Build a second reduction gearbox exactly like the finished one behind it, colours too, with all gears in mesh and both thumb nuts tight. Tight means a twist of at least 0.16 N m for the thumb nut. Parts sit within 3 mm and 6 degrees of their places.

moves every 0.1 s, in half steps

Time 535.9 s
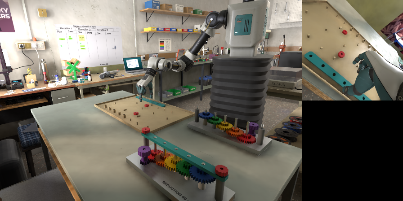C518 R490583512500600500433500426048t515503624i515590626m506543574r490540566l478539559e562541587

R500508500
R499506498
R499504498
R499502498
R499502498
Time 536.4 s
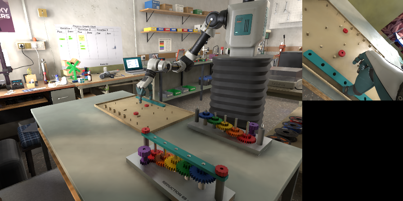C518 R489585511500600500433500426048t515503624i515590626m506543574r490540566l478539559e562542586

R498500494500498500500
R497500493
R496500491500496500500
R494502492500496500500
R494500492500496500500
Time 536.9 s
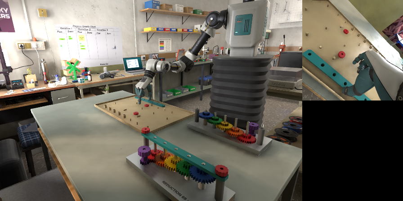C518 R488586510501600500435501424050t515502624i515590626m506543574r490540566l478539559e561542583

R494500492498496501500
R494500492498496501500
R494500492500496500500t500502501
R494502490500496500500t500503501
R493500488501496502500t500504501
